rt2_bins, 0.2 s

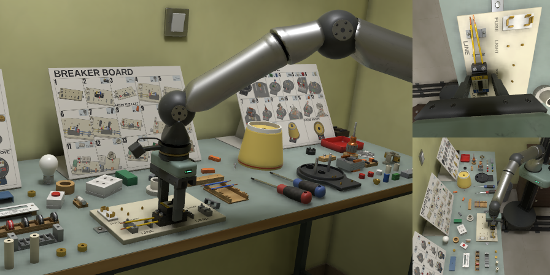R 717 70 37, 0 0 -100, 65 -76 0, 47. Camera 601 1122 500, 5 -96 -27, -99 -7 9

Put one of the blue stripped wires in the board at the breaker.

0 129 130 138 128 128 128 147
